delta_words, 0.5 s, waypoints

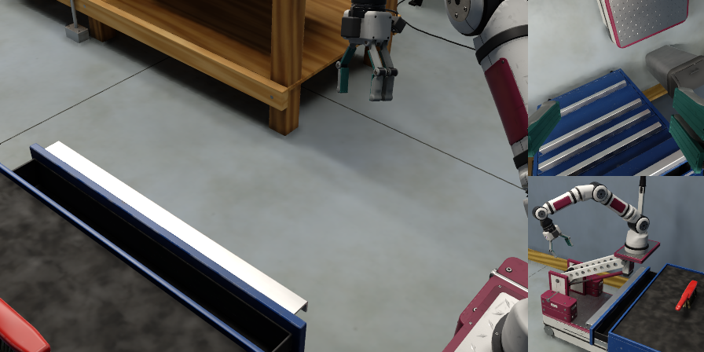R 193 733 1126, -4 90 -44, 52 -36 -78, 100. Camera 959, 1 64 77, 100 -2 0

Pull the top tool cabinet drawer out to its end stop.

R left 66 down 23 near 55 tipnear 17 cw 12 tipright 1 close 8
